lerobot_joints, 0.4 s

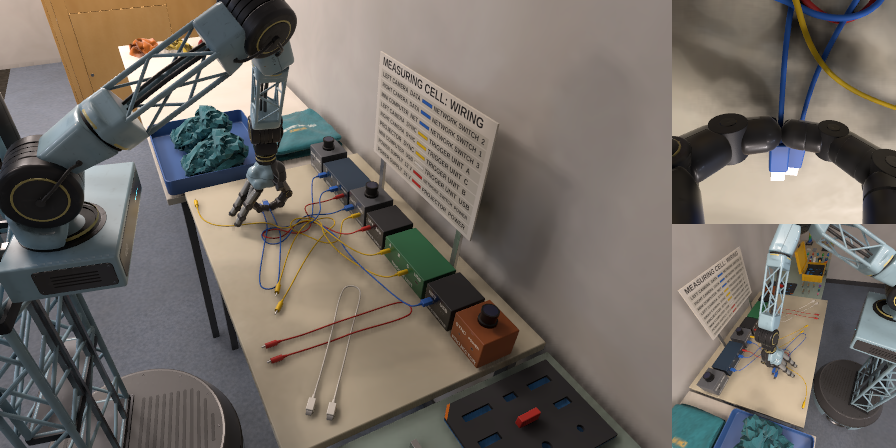R joints -9 57 39 115 -64 35 -102, 492 372 24, -3 -1 -100, -97 -25 3, 0, tips 0 -14 157, 30 110 169, 0 8 159, -30 108 171. Torso joints 605. Base. Camera 413 -843 909, 19 76 -62, 97 -23 1
{"j1.pos": -9.0, "j2.pos": 56.9, "j3.pos": 38.7, "j4.pos": 114.7, "j5.pos": -63.6, "j6.pos": 35.0, "j7.pos": -101.8, "grip.pos": 0, "thumb_x.pos": 0.0, "thumb_y.pos": -14.2, "thumb_z.pos": 157.3, "index_x.pos": 30.3, "index_y.pos": 109.8, "index_z.pos": 168.7, "middle_x.pos": 0.0, "middle_y.pos": 7.7, "middle_z.pos": 159.1, "ring_x.pos": -30.3, "ring_y.pos": 107.5, "ring_z.pos": 170.6, "t1.pos": 605.3, "forward.pos": 0.0, "left.pos": 0.0, "turn_left.pos": 0.0}

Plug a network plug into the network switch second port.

{"j1.pos": -8.4, "j2.pos": 56.1, "j3.pos": 39.6, "j4.pos": 114.9, "j5.pos": -62.6, "j6.pos": 35.7, "j7.pos": -102.7, "grip.pos": 0, "thumb_x.pos": 0.0, "thumb_y.pos": -10.6, "thumb_z.pos": 155.8, "index_x.pos": 30.3, "index_y.pos": 101.6, "index_z.pos": 173.7, "middle_x.pos": 0.0, "middle_y.pos": 2.1, "middle_z.pos": 156.8, "ring_x.pos": -30.3, "ring_y.pos": 108.6, "ring_z.pos": 170.1, "t1.pos": 605.3, "forward.pos": 0.0, "left.pos": 0.0, "turn_left.pos": 0.0}
